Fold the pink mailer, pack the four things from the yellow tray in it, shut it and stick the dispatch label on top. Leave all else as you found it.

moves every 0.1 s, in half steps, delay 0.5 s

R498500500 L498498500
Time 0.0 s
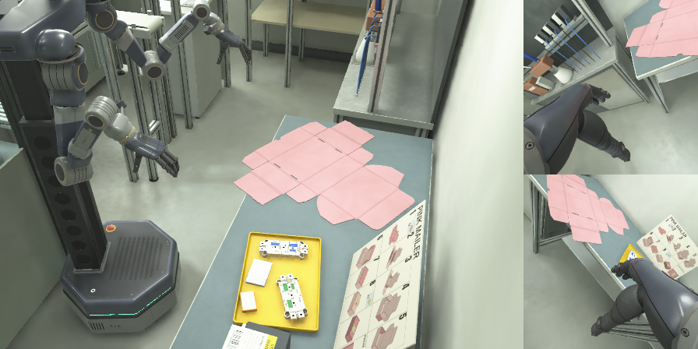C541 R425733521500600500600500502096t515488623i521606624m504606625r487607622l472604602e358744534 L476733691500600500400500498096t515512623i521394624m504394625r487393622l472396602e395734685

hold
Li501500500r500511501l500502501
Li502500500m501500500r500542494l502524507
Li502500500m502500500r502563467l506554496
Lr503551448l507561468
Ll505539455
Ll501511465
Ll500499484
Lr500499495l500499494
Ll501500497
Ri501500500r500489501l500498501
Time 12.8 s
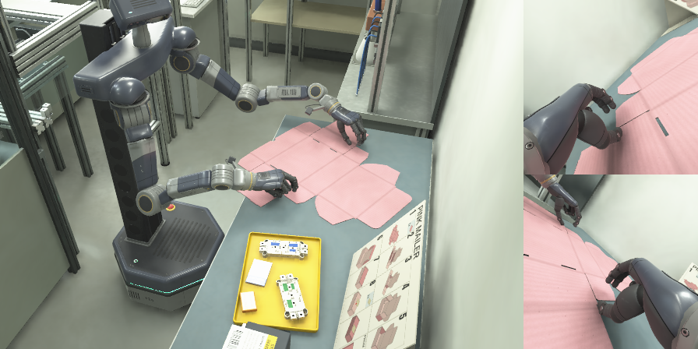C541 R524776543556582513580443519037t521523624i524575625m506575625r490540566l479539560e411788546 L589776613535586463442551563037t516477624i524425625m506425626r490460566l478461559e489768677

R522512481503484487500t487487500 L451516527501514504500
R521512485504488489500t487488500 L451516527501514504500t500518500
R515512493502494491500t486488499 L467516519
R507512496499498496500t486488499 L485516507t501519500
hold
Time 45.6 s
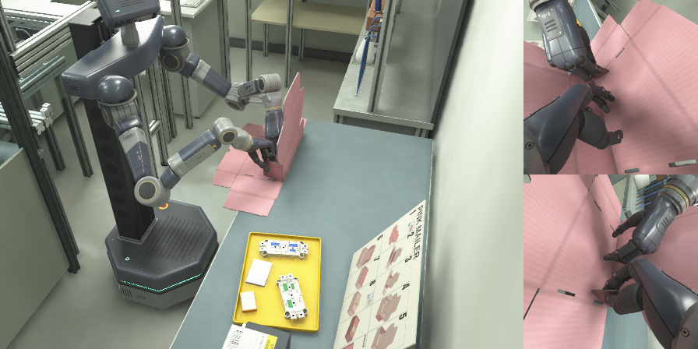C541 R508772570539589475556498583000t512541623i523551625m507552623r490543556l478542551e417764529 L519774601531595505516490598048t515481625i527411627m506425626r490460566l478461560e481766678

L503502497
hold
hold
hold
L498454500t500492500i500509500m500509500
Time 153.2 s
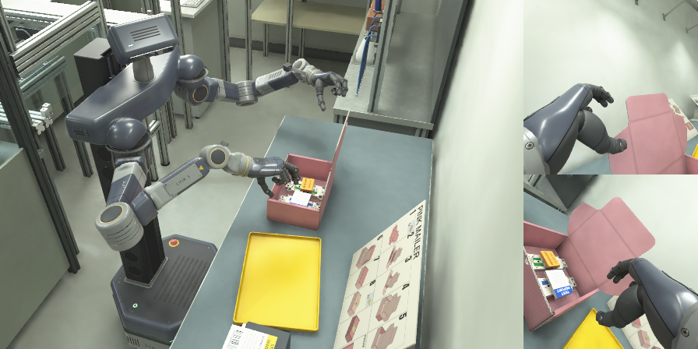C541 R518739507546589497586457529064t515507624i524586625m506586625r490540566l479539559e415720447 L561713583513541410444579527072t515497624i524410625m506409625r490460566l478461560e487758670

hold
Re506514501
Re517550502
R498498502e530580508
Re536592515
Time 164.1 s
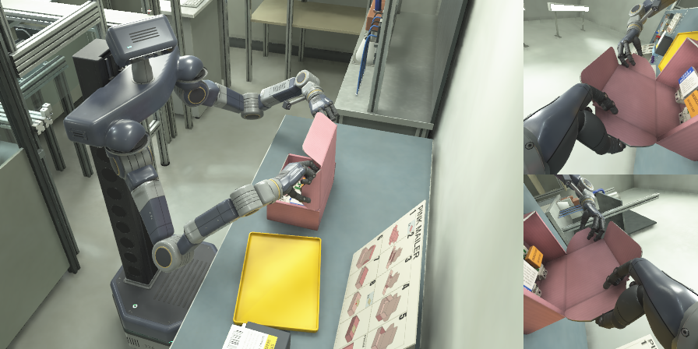C541 R538735504576562521529439574052t514503624i524560626m506580625r490540566l479539560e439771473 L560735568548562438521561577051t514495624i524439625m506419625r490460566l479461559e494763657

R494498511500508500500t502523499i498494496m500490498l501500497 L488498492500492500500t501486500i499504498m500505499r500500498l500500499
R495498513500506502500t502520499r500500497 L488498492500492502500t502479499i498505497m500509499r500500497l501500497
R498498517500506502500t502519497i498491498m500490498r500500497l501501497 L487498488t502479498i498506497m500509498r500500497
R498496521t502516497i498491499m500491499r500500497 L488498484500496500500t502479497i498507498m500510498r500500497l501499497
R501496522t502514497m499491499r500500497l500500498 L488498480t502483497i499509499m500509499r500500497l501499498
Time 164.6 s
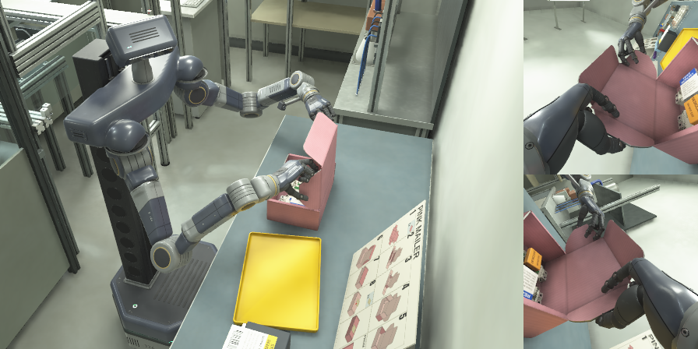C541 R537735506576563517536439571044t514506624i523551625m506579625r490540566l479539559e438772473 L557735567551564442513561578047t514495624i524447626m506419625r490460566l479461559e492764658

R500498520t502512497m499493499r500500497l500500498 L488498480t502487497i499508498m500507499r500500497l500500498
R499498513t502513497m500494499l500500498 L493496487t502489497m500506499r500500497l500500498
R499498506i499495498m500495500r500501497l500501498 Lt502488497i498505498m500506499l500500498
Rt503514497m500496500l500501498 Lt502487497r500499497l500499498
Rt504515496i498494497m500496500 L496498501t502486497m500504500l500499498
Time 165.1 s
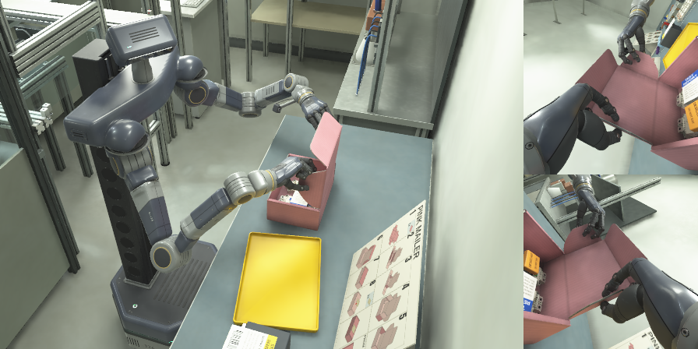C541 R537735510576564513540439569010t515528623i521542622m506564623r490540561l479540555e439772473 L555735564554564445509560579015t515473623i521455622m506431623r490460562l479460556e492764658

Rt505517496r499501499l500501499 Lt503484496m500504500
Ri497496498 Lt504483496r499499499l500499499
Rt505517495m500499500r499502499
R495500505501500496500t506517495 L494500499497502497500i497506497r499498499
R482508512497500484500i498494497 L480510500495502487500
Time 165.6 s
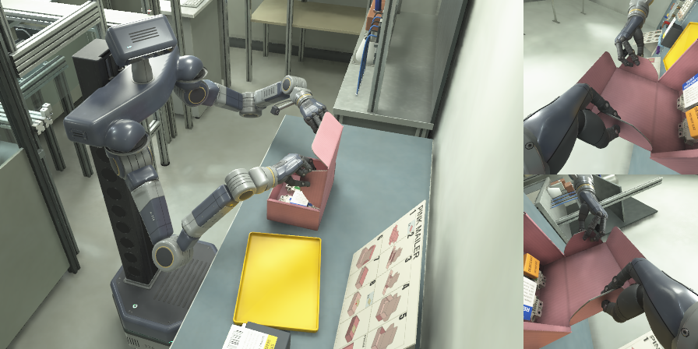C541 R538735512576564513540440569005t513528623i523541622m506556622r491541557l479541552e439772474 L554735561554564445508560579007t514471623i523458623m506440622r491460558l479460553e493763658

R469518517493498475500 L465518501491502477500
R465524520492498471500 L460524503490502472500t505484495e441564492
R467526519492498471500 L462526506490502472500e436564487
R467530517492496471500 L465528508490502472500e432566478
R467534515494496473500 L467532507490502473500t507485495i496507496e428564471
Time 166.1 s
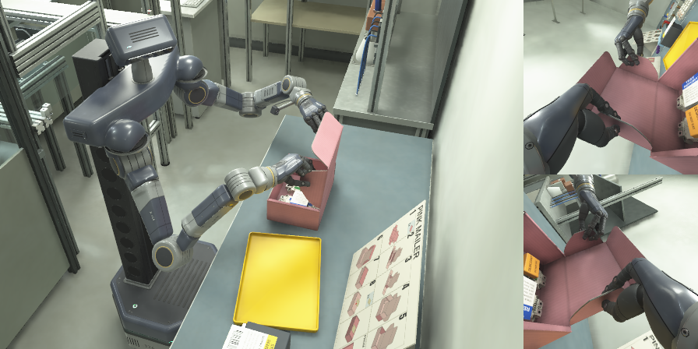C541 R537735512577563511539439569004t513529623i521543623m506553622r490543556l478542551e437775475 L554735562555563445510561579004t514470623i523458623m506444622r490458556l478458551e490766658

R469538517495498478500 L466536505491502479500e427556467
R471540517497498484500t509515496 L468540505495502485500
R474544514497496488500 L472542504497502488500t509487496
R478542513498496490500t512515496 L476540503496502493500
R488526509 L484526501497502497500
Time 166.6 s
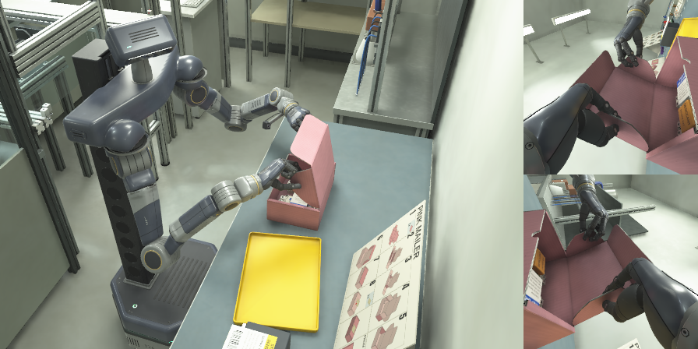C541 R530740515590544507525438574004t512529623i520543623m506553622r490543556l478542551e426787485 L546740564568544441524563574003t513469623i524458623m506444622r490457556l478458551e476780656

hold
R499506504 Lt511487497i498509496m500501500
Rt514515496i499494497
Lt508491498i498508497
L493504495t503497499i500503499
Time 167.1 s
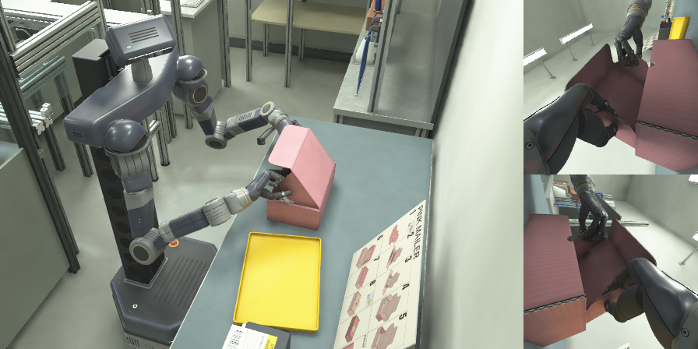C541 R523750518596528505514438577002t509530623i520542622m506553622r490543556l478542551e412797504 L539751566574529439534562571002t511467622i521456623m506444622r490457556l478458551e456794645

Lt500500499i501499500m500498500
Rt515516496i502495498 Lt501501499i501497500m500496500
Lt502502500i501494501m500495500
Ri500494497 Lt502504500i500494500m500495500r500500501
Ri496490495 Lt504514501i501474502m500485502r500503503l500501501
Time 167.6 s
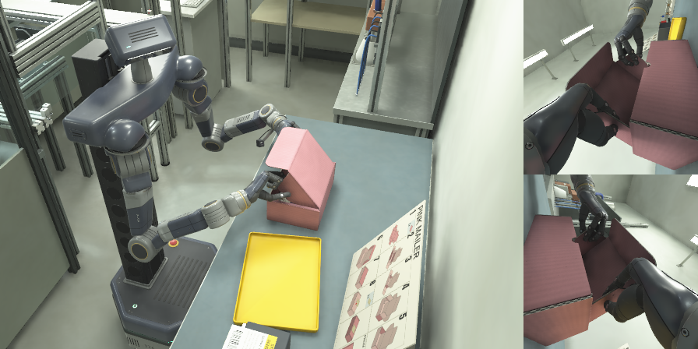C541 R523751518596528505514438577003t509530623i519542622m506553622r489543556l478542551e412797504 L539751566574529439534562571002t511468623i520456624m506445622r490458556l478458551e456794645

Rt514514496i494489494 Lt505525501i501473501m500477503r500502508l501502505
Lt503527502i501469502m500471503l500501504
Rt515515495i496490494 L500500500t501517501i501476500r500500507l500501503
Lt500506500m500490500r500500507l500500502
Lr500500507
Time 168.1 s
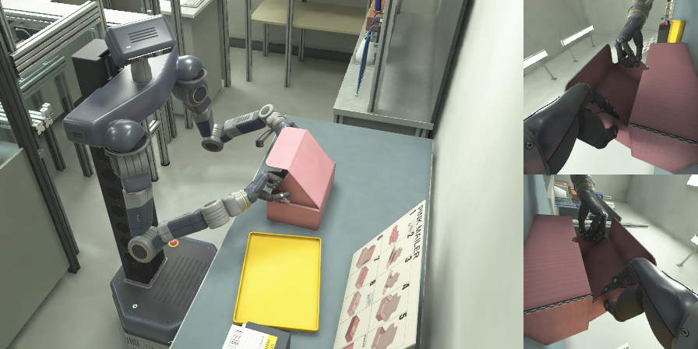C541 R523751518596528505514438577001t511531623i523542623m506553622r490543556l478542551e412797504 L538751565573530438534562570013t511472622i521450624m506439622r490458556l478458551e456794645

Lt500499500r500499506l501500502
L500500500
Lr500499503l500500502
Lr500499501
L491500504502500500500
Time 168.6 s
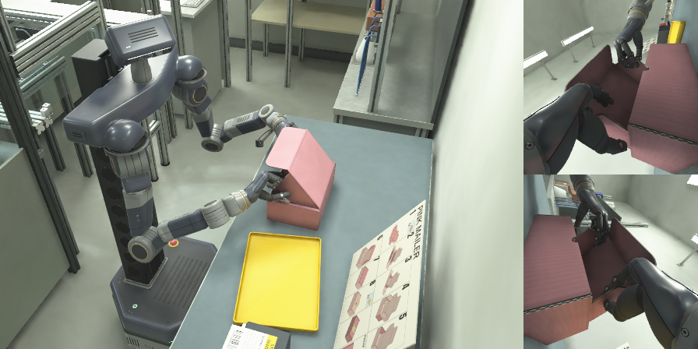C541 R523751518596529505515438577001t511531623i522541622m506553622r490543556l478542551e412797504 L538751565573529438534562570074t515499624i523411626m506409625r490460565l478460556e456794644

L456502516509498502500r500499500l501501501
L426504526516496507500
L424502529521494512500r500501497e452510478
L441500531526492517500e488498511
L471500537527490521500r500501497e526484552
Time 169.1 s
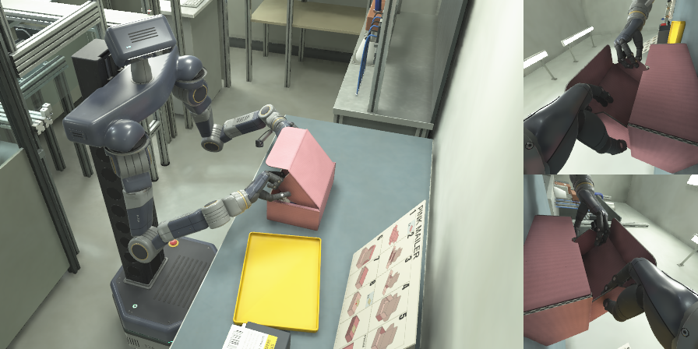C541 R523751518596529505514438577001t511532623i522542622m506553622r490543556l478542551e412797504 L538751566573529438534563570075t515498624i523409625m506408625r490460570l478460559e456794644

L494502540525488523500r500500498e551468577
L509502541524490524500e563456583
L519500543520490524500e565450576
L525498542518488527500r500500499
L527496541516486527500
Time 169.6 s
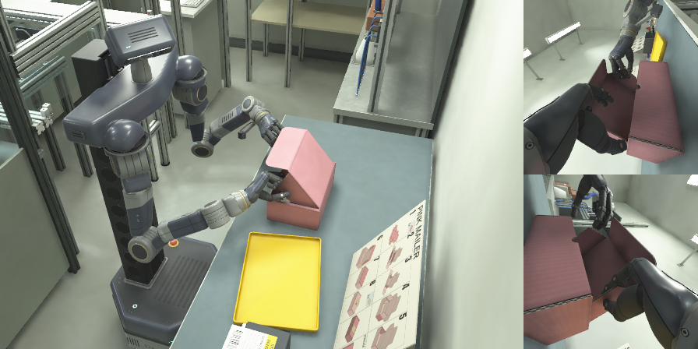C541 R523751518596529505514438577001t512532623i522542622m506553622r490543556l478542551e412797504 L523753572573544447526553581075t515498624i523409625m506408625r490460568l479461560e445796640

L534494542512484528500
Rt513513496i495489494m500498499 L538492541510482528500
L538478533508482527500
L535456519504482528500
L529430502501482524500
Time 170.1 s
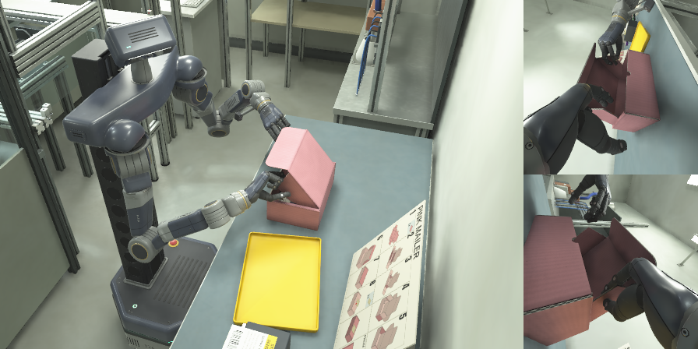C541 R523751518596529505514438577001t512532623i522542622m506553622r490543556l478542551e412797504 L526754584564570467507538592075t515498624i523409625m506408625r490460567l479461560e462785660

L524410487499480523500e583392507
L521400481497480523500e577386498
L517404474496482521500e568392483
L504424452498480521500
L493446430500480520500
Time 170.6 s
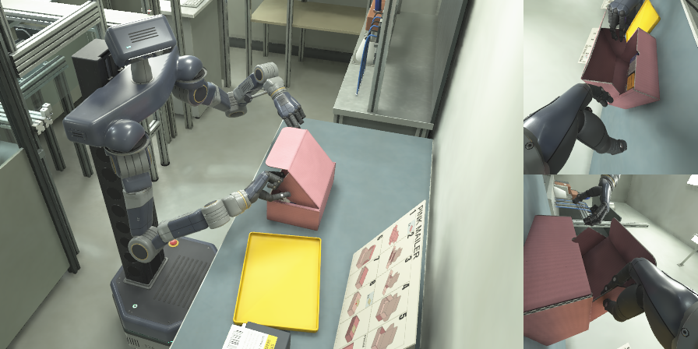C541 R523751518596529505514438577001t512531623i523542623m506553622r490543556l478542551e412797504 L535749593546587483482528594075t515498624i523409625m506408625r490460566l479461560e479767670

L483468414500480518500
L478484407499480516500e543436435
L473490405501480516500e538442430
L473490405501480516500e534442421
L473490404499482516500e528450414
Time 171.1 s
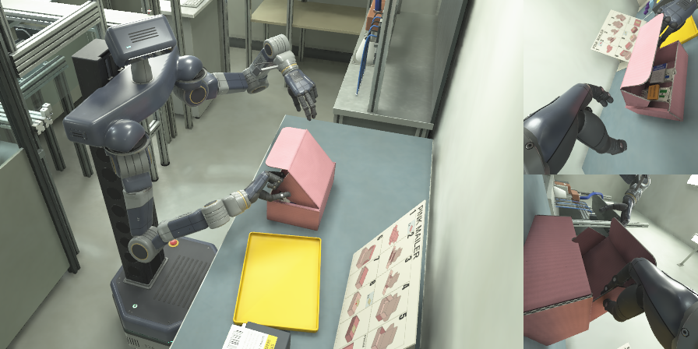C541 R523751518596529505515438577001t512531623i523542622m506552622r490543556l478542551e412797504 L540726586528595489460522589075t515498624i523409625m506408625r490460566l479461560e499738666

L476498407499484516500e521460418
L481528422501488512500
L486550444499492506500
L490538472
hold
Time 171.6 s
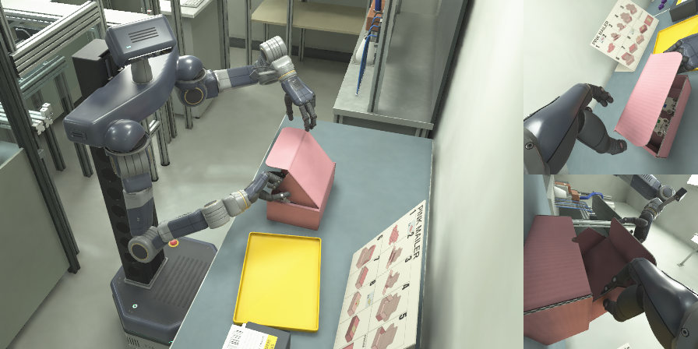C541 R523751518596529505515438577001t512531623i523542622m506552622r490543556l478542551e412797504 L533720561513599494440512579075t515498624i523409625m506408625r490460566l479461560e511719647

hold
hold
hold
hold
L501498504
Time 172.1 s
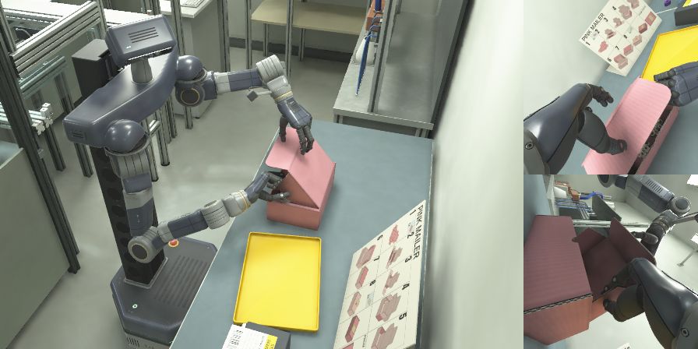C541 R523751518596529505514438577001t512531623i522542622m506552622r490543556l478542551e412797504 L528727542504600496432506573075t515498624i523409625m506408625r490460566l479461560e515717632

L501500506
hold
hold
R498498502500500500500
hold
L498498502
